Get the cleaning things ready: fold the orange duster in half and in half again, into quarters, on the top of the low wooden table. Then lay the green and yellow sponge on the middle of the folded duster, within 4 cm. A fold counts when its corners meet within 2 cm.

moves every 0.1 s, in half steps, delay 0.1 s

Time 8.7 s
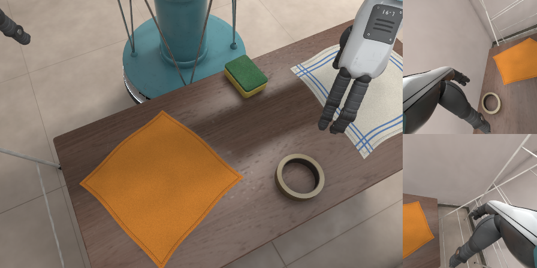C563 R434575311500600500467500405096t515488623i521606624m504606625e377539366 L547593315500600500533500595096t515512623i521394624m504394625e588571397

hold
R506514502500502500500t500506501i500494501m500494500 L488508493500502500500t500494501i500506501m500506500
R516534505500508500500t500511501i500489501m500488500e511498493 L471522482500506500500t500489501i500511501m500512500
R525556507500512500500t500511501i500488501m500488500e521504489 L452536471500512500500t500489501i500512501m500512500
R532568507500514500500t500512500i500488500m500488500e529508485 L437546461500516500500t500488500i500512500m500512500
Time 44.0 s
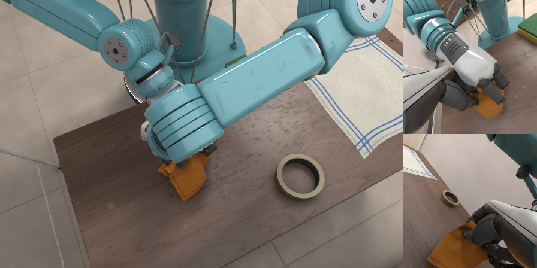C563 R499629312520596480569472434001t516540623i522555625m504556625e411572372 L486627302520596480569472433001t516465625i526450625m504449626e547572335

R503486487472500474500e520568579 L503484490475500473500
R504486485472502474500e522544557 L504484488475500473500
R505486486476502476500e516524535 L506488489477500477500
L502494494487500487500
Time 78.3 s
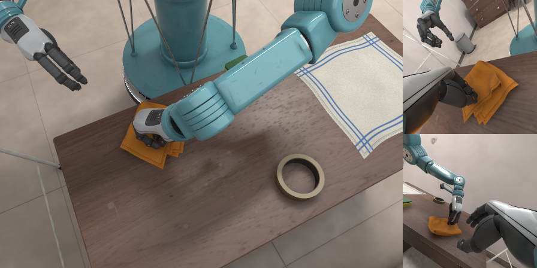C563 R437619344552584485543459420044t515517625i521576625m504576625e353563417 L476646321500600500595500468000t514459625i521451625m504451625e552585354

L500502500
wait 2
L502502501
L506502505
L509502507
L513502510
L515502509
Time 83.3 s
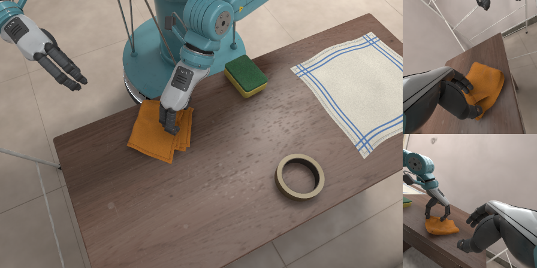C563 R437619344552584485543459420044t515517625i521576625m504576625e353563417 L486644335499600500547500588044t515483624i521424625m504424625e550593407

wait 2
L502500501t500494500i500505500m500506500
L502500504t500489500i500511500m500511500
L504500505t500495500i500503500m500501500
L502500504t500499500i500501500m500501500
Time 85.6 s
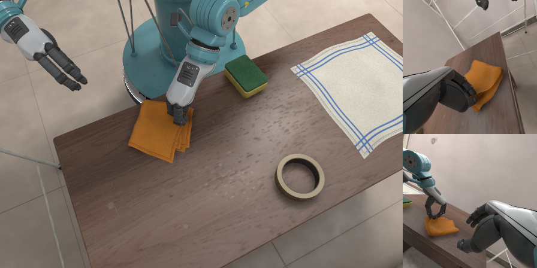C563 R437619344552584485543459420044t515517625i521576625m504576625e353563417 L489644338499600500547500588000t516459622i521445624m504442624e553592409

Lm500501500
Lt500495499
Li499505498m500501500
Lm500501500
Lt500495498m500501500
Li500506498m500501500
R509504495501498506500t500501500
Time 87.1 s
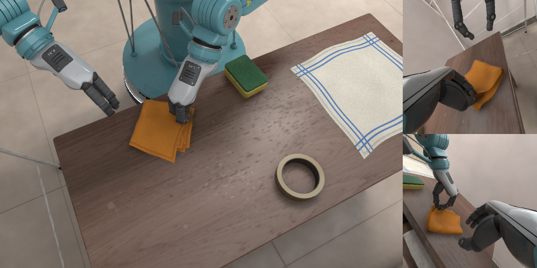C563 R451626332526596493571476433036t515523624i521573625m504573625e365562389 L489643338500600500547500588000t516458622i521445624m504445623e553592410

R552522459500478530500e581450401
R553522458499480527500t500499500e590460416 Li499506498
R559526460499484524500e599476435
R565532459499490517500
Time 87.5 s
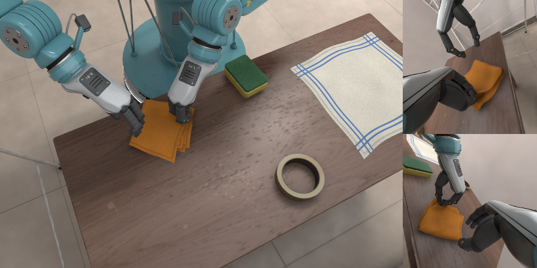C563 R462631324506600495584493446037t515521624i521573626m504572625e382552368 L489643338500600500547500588000t516458622i521445624m504446623e553592410

R570538458499494507500
R561542466
R537544481e573512491
R515536491e549498492
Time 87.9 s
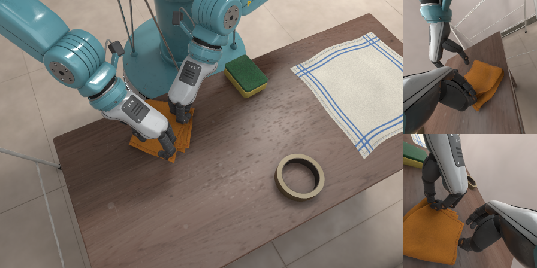C563 R475639315498600496587499450037t515521624i521573626m504572625e403553361 L489643338500600500547500588000t516458622i521445624m504446623e553592410

R503518492e525494494
hold
R500500500
hold
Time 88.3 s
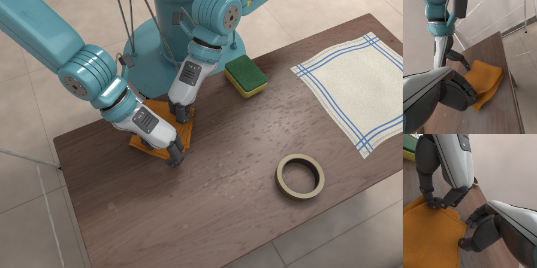C563 R477644314498600495587499450037t515521624i521573626m504572625e410552360 L489643338500600500547500588000t516458622i521445624m504446623e554592410

hold
R497506500e507494498
R496510499e514488495
R497510498e521486493
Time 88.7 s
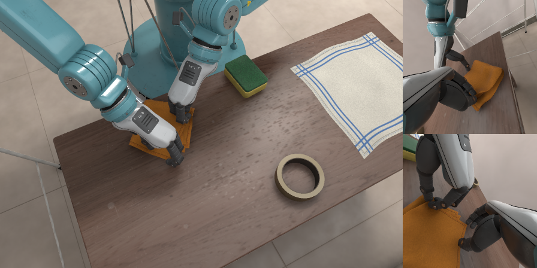C563 R477645314498600495587499450037t515521624i521573626m504572625e410552359 L489643338500600500547500588000t516458622i521445624m504446623e554592410

R497510498e521486493
Re515490497
hold
hold
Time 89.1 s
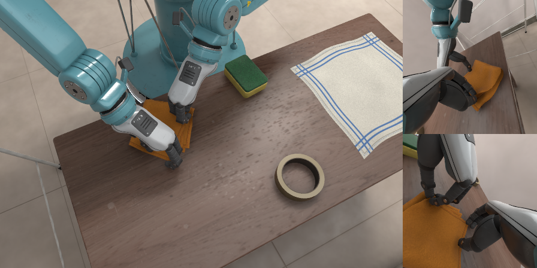C563 R476646314498600495587499450037t515521624i521573626m504572625e414549358 L489643338500600500547500588000t516458622i521445624m504446623e554592410

hold
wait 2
R500502500
R500504500
R500506500
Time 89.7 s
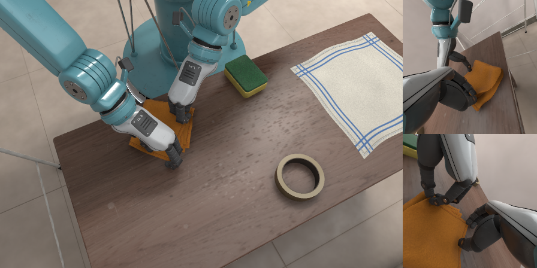C563 R477646314498600495587499450037t515521624i521573626m504572625e414549358 L489643338500600500547500588000t516458622i521445624m504446623e554592410

hold
R499506502500500500500
hold
hold
R499504502t500505500i500494500m500495500
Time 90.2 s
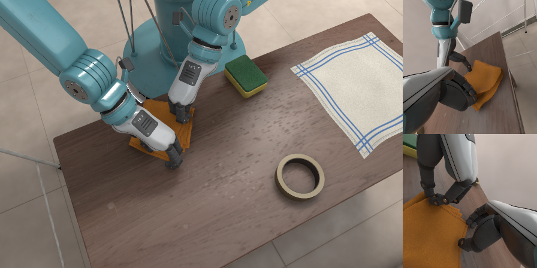C563 R477646314498600495587499450037t515521624i521573626m504572625e415549358 L489643338500600500547500588000t516458622i521445624m504446623e554592410

R496504502
R495506504i500494500m500495500
R492506504t501505500i500494500m500495500
R492504504i500494500m500495500
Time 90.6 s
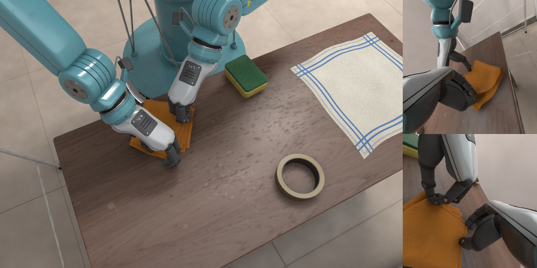C563 R476646314498600495587499450029t515524624i521567626m504568625e415548358 L489643338500600500547500588000t516458622i521445624m504446623e554592410

R492504504t501504500i500494500m500495500
R494506505t500504500i500493499m500495500
R494506505t500504500i500493499m500495500
R494504505t500504500i500494500m500495500
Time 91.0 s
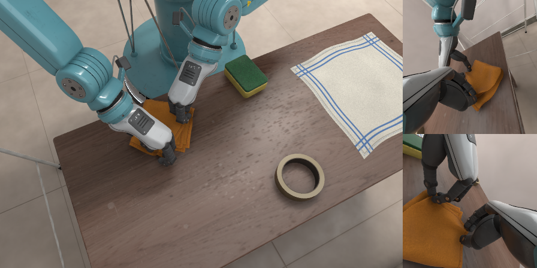C563 R475646314498600495587499450017t515529624i521560626m504561625e413549358 L489643338500600500547500588000t516458622i521445624m504446623e554592410

R495506504t500504500i500496500m500495500
R495506504t500504500i500495500m500495500
R494506505t500504500i500494500m500495500
Rt500504500m500495500
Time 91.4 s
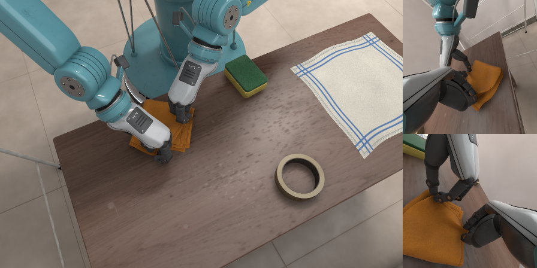C563 R474646315498600495586499450006t515533624i521554626m504555625e411549358 L489643338499600500547500588000t516458622i521445624m504446623e554592410

R495506504t500505500i500494498m500495500
Rt500505500m500495500
Rt501506500i500496499m500495500
Rt501505499m500498499
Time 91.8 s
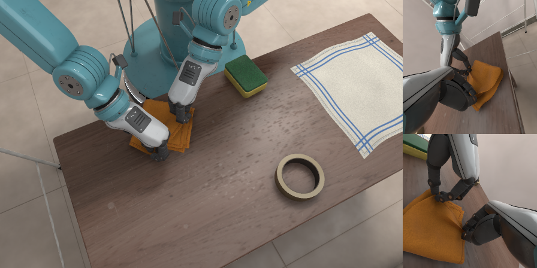C563 R474646316499600495587499450000t514536625i521550625m504550626e410550359 L489643338500600500547500588000t516458622i521445624m504446623e554592410

Rt502512496i499491497m501495497
Rt502518493i498487494m501493496
Rt502519493i498487494
hold
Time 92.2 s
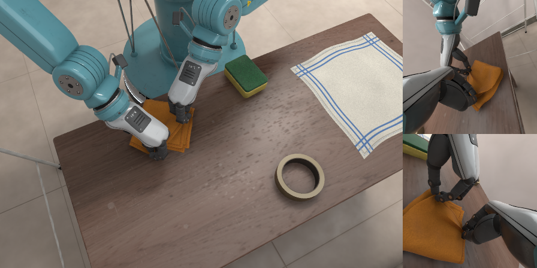C563 R473646316498600495587499450000t515538625i522549625m505546625e410550359 L489643338500600500547500588000t516458622i521445624m504446623e554592410

R500500500
R503496500i497487495
R504490498
R506488502e490504503
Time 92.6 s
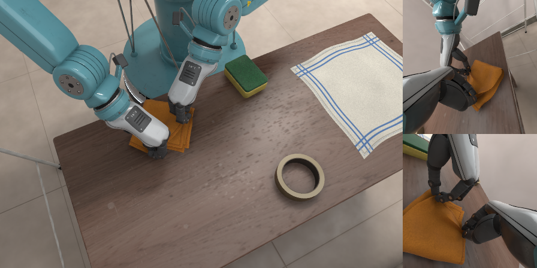C563 R474646316499600495587499450000t514540624i522550625m505544623e409550359 L489643338500600500547500588000t516458622i521445624m504446623e554592410

R514486505e491510505
R517492511e494514505
R520494510e498514506
R514498508e499512504
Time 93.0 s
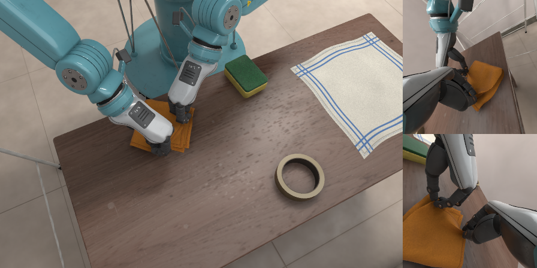C563 R476644317498600495587499450000t514540624i521550625m505544624e408551359 L489643338499600500547500588000t516458622i521445624m504446623e554592410

Re500506503
hold
hold
R500500500
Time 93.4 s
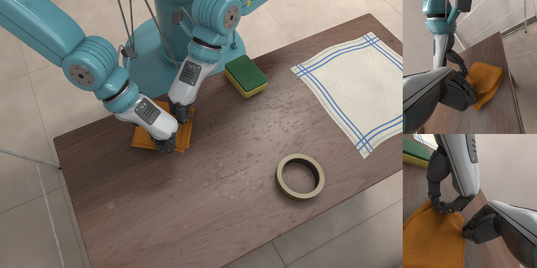C563 R478643318498600495587499450000t514540624i520550625m505544624e407553360 L489643338500600500547500588000t516458622i521445624m504446623e554591410

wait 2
L500500503t501495498
L504500505t500501500i500500499m500496501
L504498505t500510502i500492501m500490502
L504498505t500515502i500488501m500488502
L502500507t500514502m500491501
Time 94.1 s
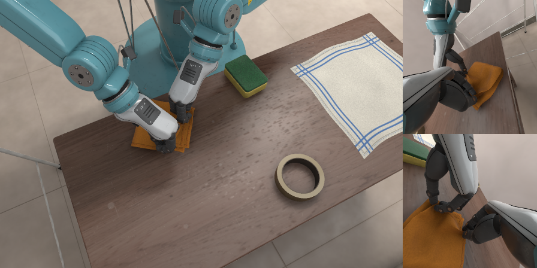C563 R478643318498600495587499450000t514540624i520550625m505544624e407553360 L490643339499600500547500588003t515460623i521443624m504442624e554591410

L504500508
L504500508t500503500
L504498505
L504494508
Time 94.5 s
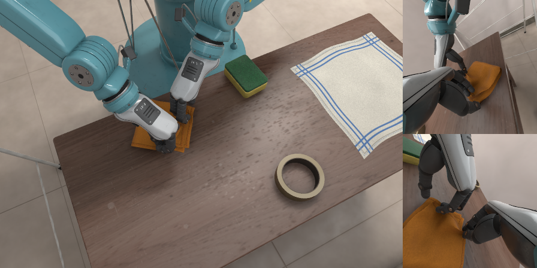C563 R478643318498600495587499450000t514540624i520550625m505544624e407553360 L491643340499600500547500588025t515474624i521433625m504433625e555590412

L505490509
L505482509
L504476508
L502472504
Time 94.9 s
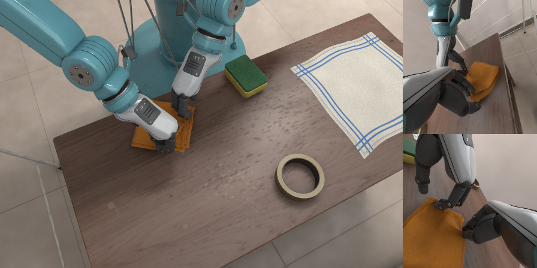C563 R478643318498600495587499450000t514540624i520550625m505544624e407553360 L491641342499600500547500588025t515473624i521433625m504433625e556589414

L500474500
L500484500
hold
hold
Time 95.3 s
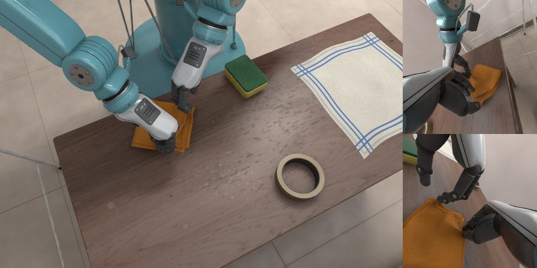C563 R478643318498600495587499450000t514540624i520550625m505544624e407553360 L492636343499600500547500588025t515473624i521433625m504433625e556589414

hold
R502500504
R505500509e494514505
R507500511e491518508
R507500511e491518508
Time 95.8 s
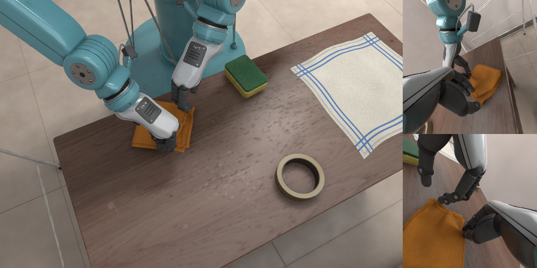C563 R478643319498600495586499450000t514540624i520550625m505544624e407554361 L492636343500600500547500588025t515473624i521433625m504433625e556589414

R507500511e493516509
R505500509e494514508
R502500507e496508505
Re499504502
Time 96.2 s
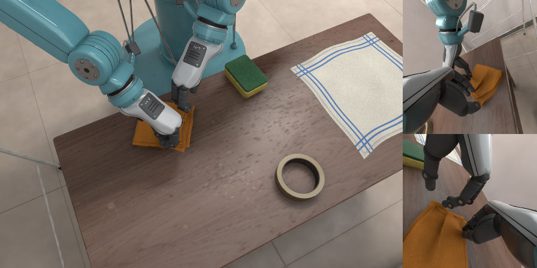C563 R480643321498600495587499450000t514540624i520550625m505544624e405557362 L492636343499600500547500588025t515473624i521433625m504433625e556589414

hold
hold
L498502499t500506500i500494500m500494500
Lt500512500i500489500m500488500
L497504500t500516500i500484500m500484500
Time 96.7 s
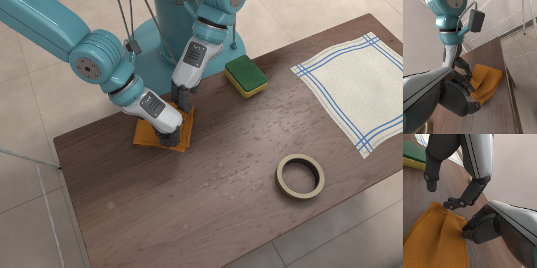C563 R480643321498600495587499450000t514540624i520550625m505544624e405557363 L492636343500600500547500588028t515475624i521432625m504432625e556589414

Lt500518500i500483500m500483500
L497504500t500515500i500486500m500486500
L497504500
L497504500i500496500
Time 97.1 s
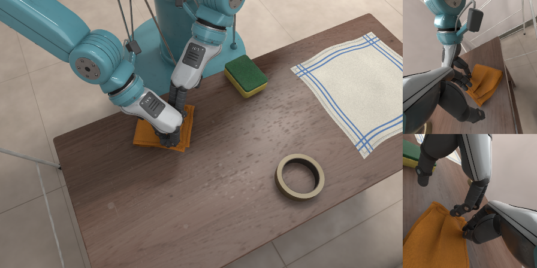C563 R480643321498600495587499450000t514540624i520550625m505544624e405557363 L491636343500600500547500588068t515494624i521412625m504412625e556589414

hold
L497504500
L499506502
L499508502
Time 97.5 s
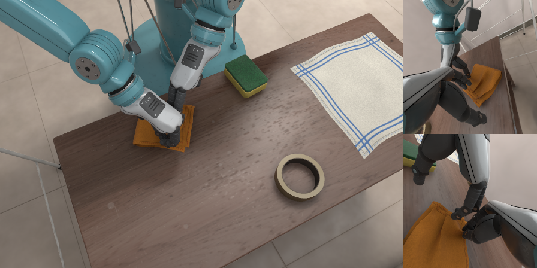C563 R480643321498600495587499450000t514540624i520550625m505544624e405557363 L491637343500600500547500588076t515499624i521408625m504408625e555590414

L500508500
L500508500
L500506500
L497506500
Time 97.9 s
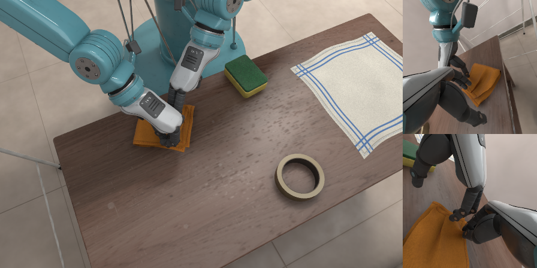C563 R480643321498600495587499450000t514540624i520550625m505544624e405557363 L490639343500600500547500588076t515499624i521408625m504408625e555590414

L497506500
L500508503
L502510504
L504512505
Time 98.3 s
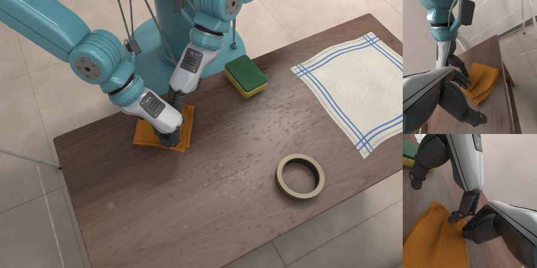C563 R480643321498600495587499450000t514540624i520550625m505544624e405557363 L490640343499600500547500588076t515499624i521408625m504408625e555590414

L504512505
L504510505
L502510507
hold
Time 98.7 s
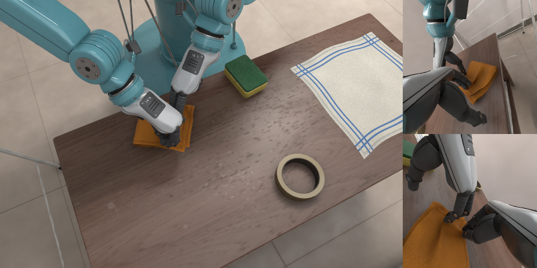C563 R480643321498600495587499450000t514540624i520550625m505544624e405557363 L491643344499600500547500588076t515499624i521408625m504408625e555589415

hold
hold
L500502500
L500506500
L502508501
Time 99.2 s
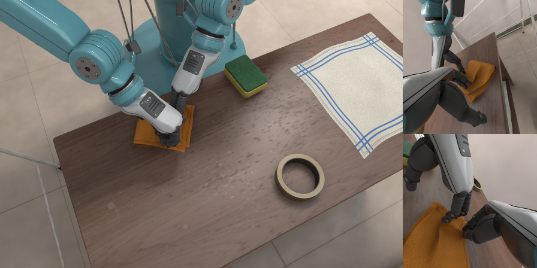C563 R480643321498600495587499450000t514540624i520550625m505544624e405557363 L491644345499600500547500588076t515499624i521408625m504408625e555589416

L502508501
L502506501
L502506501
hold
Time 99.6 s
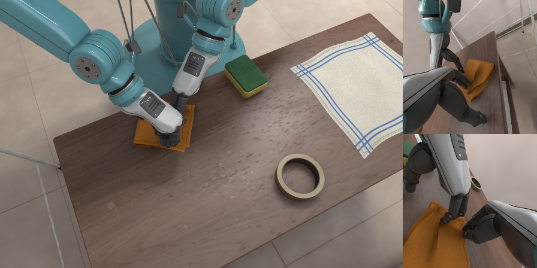C563 R480643321498600495587499450000t514540624i520550625m505544624e405557363 L491645345499600500547500588076t515499624i521408625m504408625e555589416

L500504500
hold
hold
Lm501500500
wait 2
R503502500t503513495i500490496m500501500
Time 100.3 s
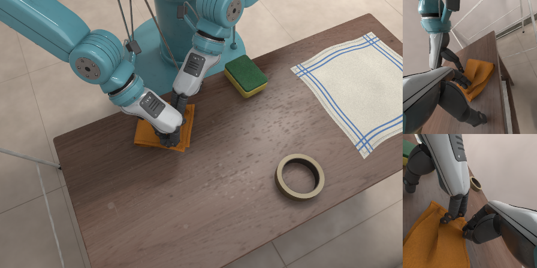C563 R480643321498600495587499450000t514540624i520550625m505544624e405557363 L491646345499600500547501588076t515499624i521408625m504408625e555589416

R506504499t502500498i501503500m500507500e504510505
R507504498t501485501i500518501m499524503e505516506
R505504496t501480501i500522500m500525503e505514506 Lm500500501
R505504496t501482501i499520500m500516501e505512506
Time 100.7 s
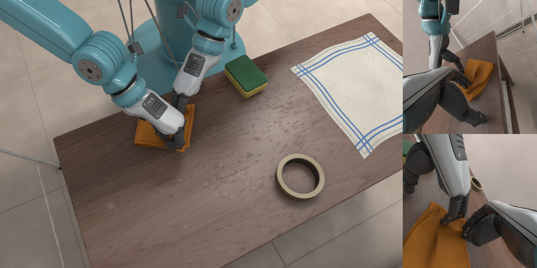C563 R481644321498600495587499450011t515533624i522559626m504559625e406559364 L491646345499600500547501588076t515499624i521408625m505408625e555589416

R507502498t500491499i499510499m500510499e505512506
R508500499t500497499e505512506
R507500498e505510506
R507500498m500501500e506510505 Lm499499500
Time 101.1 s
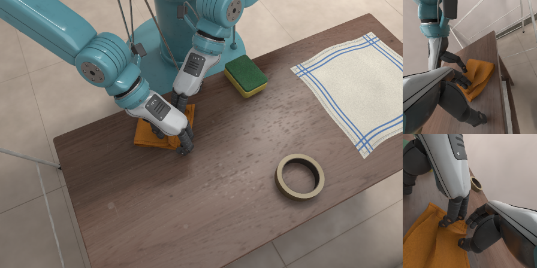C563 R482644320498600495587499450038t515520624i521573625m504573625e407562365 L491645345499600499547501588076t515499624i521408625m504408626e555589416

R507500498e506510505
R507500498e506510505
R507500498e506510505
R507500498
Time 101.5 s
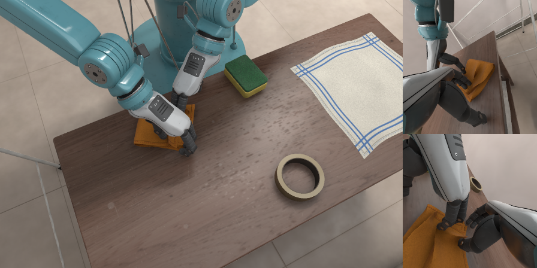C563 R484644320498600495587499450039t515520624i521573625m504573625e408564366 L491645345499600500547501588076t515499624i521408625m504408625e555589416

R505500496
hold
Lm501500500
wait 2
R496494502t500504500i500496500m500495500
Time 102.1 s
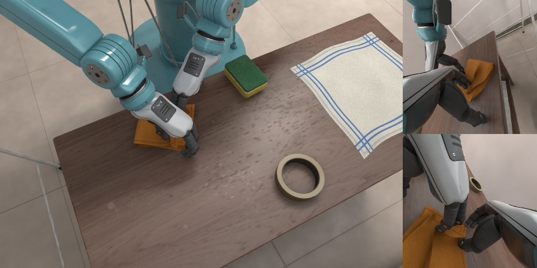C563 R485644319498600495587499450039t515520624i521573625m504573625e409564366 L491645345499600500547501588076t515499624i521408625m504408625e555589416

R490488503
R485486503502496501500i500496500m500495500
R485490506503492500500t500503500i500496500m500497500e486468482
R495502514505486496500t500503500e511434463
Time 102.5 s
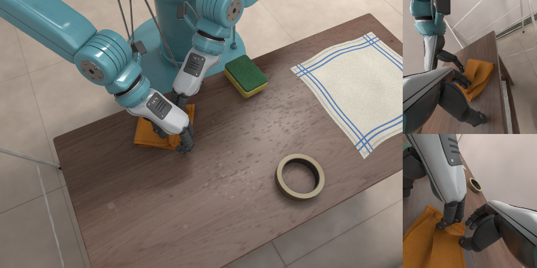C563 R483642320498600495587499452030t515523624i521569625m504568625e406563366 L491646345499600500547501588076t515499624i521408625m504408625e555589416

R485510506504488498500e535410451
R479514494t500501500m500499500e540428465
R483516492502500501500t500506499i500496499m500497499e533464483 Lm500500501
Rt500499500i501500500m500500501e522488494
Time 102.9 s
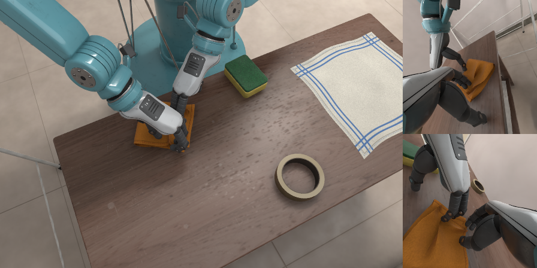C563 R480644321500600497590499457026t515526624i521567625m504566625e411548358 L491646345499600500547501588076t515499624i521408625m504408625e555589416

Rt500504500i500497500m500499500
Rt500499501i500502501m500502501
R500502500m500501500
Lm500499500
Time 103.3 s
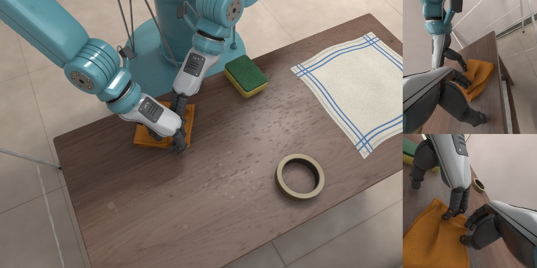C563 R479645321499600498590500457022t515528624i521565625m504566625e414547357 L491645345499600500547501588076t515499624i521408625m504408626e555589416

Rt500499500
hold
R502504501
R502508501
R500508500
